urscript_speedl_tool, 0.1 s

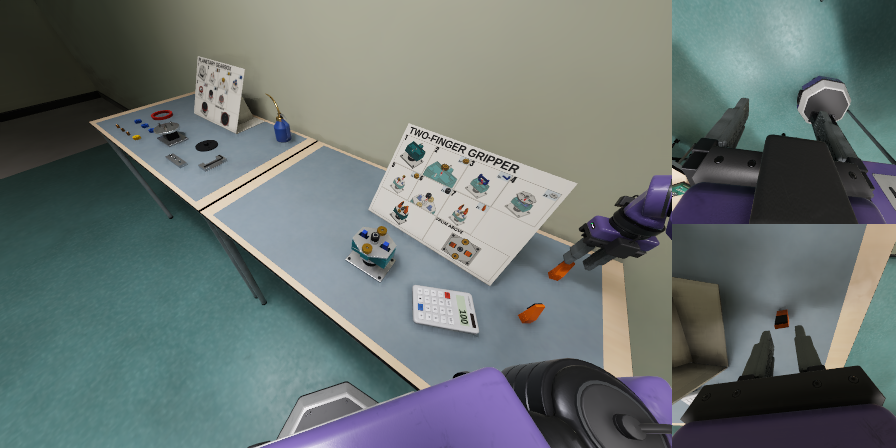R 607 475 306, -1 100 0, 91 1 -42, 31. L -554 291 133, 0 100 0, 97 0 26, 94. Base. Head -15 48. Camera 1365, 0 74 67, 100 0 0

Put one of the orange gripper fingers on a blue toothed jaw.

speedl(in_tool([0.000, 0.001, 0.021, 0.00, 0.00, 0.00]), a=5) # right
rq_move(171) # right
speedl(in_tool([0.000, 0.000, 0.000, 0.00, 0.00, 0.00]), a=5) # left
rq_move(0) # left
set_base([0.000, 0.000, 0.00])
set_head([0.00, 0.00])
